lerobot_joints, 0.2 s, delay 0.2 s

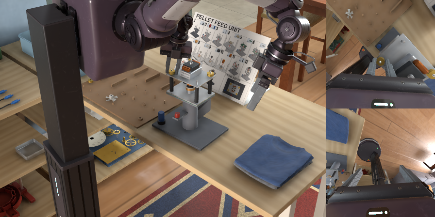R joints -1 135 -16 114 -76 52 153, 271 -439 1208, -36 17 -92, -73 -67 16, 110. L joints 114 11 -131 115 -56 14 -118, 359 85 1024, -9 15 -99, 81 -57 -16, 24. Torso joints 876. Base. Camera -538 -1252 1914, 45 70 -55, 84 -55 -1
{"right_j1.pos": -1.0, "right_j2.pos": 135.2, "right_j3.pos": -16.1, "right_j4.pos": 114.0, "right_j5.pos": -76.3, "right_j6.pos": 51.6, "right_j7.pos": 153.0, "right_grip.pos": 100, "left_j1.pos": 114.3, "left_j2.pos": 10.8, "left_j3.pos": -130.7, "left_j4.pos": 114.8, "left_j5.pos": -56.4, "left_j6.pos": 14.1, "left_j7.pos": -118.5, "left_grip.pos": 22, "t1.pos": 876.2, "forward.pos": 0.0, "left.pos": 0.0, "turn_left.pos": 0.0}

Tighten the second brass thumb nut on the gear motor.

{"right_j1.pos": -1.5, "right_j2.pos": 135.3, "right_j3.pos": -15.9, "right_j4.pos": 113.7, "right_j5.pos": -76.3, "right_j6.pos": 51.7, "right_j7.pos": 152.9, "right_grip.pos": 100, "left_j1.pos": 114.2, "left_j2.pos": 9.8, "left_j3.pos": -131.2, "left_j4.pos": 113.9, "left_j5.pos": -56.7, "left_j6.pos": 14.8, "left_j7.pos": -122.4, "left_grip.pos": 35, "t1.pos": 875.6, "forward.pos": 0.1, "left.pos": 0.1, "turn_left.pos": 0.0}
